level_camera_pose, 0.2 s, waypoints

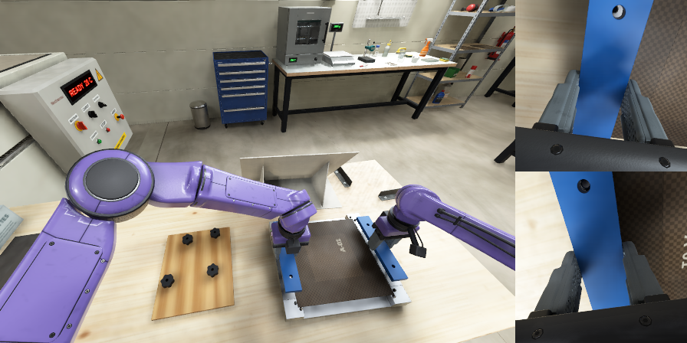R 388 582 302, 0 100 0, -99 0 -11, 44. L 83 564 269, -1 100 0, 100 1 9, 44. Base. Camera 670, 0 67 74, 100 0 0
R597646325500600500401500489044 L521641317499600500600501509044 B500500500

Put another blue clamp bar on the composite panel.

R597645325500600500401500490033 L521643318500600500599500510033
